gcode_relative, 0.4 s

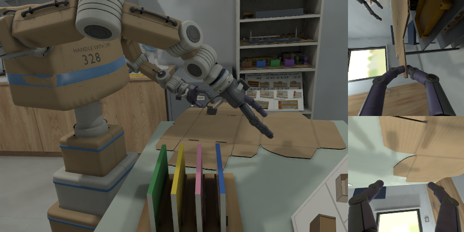R 646 -101 884, 67 20 -72, -18 98 11, 100, tips 0 -59 146, 0 58 147. L 405 298 802, 86 -46 -22, -20 10 -98, 0, tips 0 5 145, 0 -8 145. Base. Camera 683 -842 1169, -35 88 -33, 94 34 -7

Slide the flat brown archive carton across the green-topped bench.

T1 G91 G1 X-54.9 Y-24.8 Z-32.2 A-0.2 B0.1 C-7.2 S100.7
T2 M100 (thumb) 0.0 -1.3 -1.1
T2 M100 (index) 0.0 -0.9 1.2
